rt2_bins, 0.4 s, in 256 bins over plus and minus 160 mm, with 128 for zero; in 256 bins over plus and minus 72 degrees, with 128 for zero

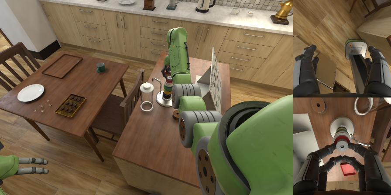R 622 -481 204, 5 -5 -100, 74 67 0, 25, tips 18 -19 147, 18 21 147, -18 8 143, -18 -6 143. L 416 307 202, 0 0 -100, 0 -100 0, 126, tips 18 74 147, 18 -74 147, -18 -74 147, -18 74 147. Base. Head -28 50. Camera 102 -38 792, 57 -30 -77, -47 -88 0

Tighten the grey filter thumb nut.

0 117 125 128 128 128 43 235 128 128 128 128 128 128 128 128 128 128 128 128 128 128 128 128 128 128 0 128 128 128 128 128 128 128 128 128 128 128 128 128 128 128 128 128
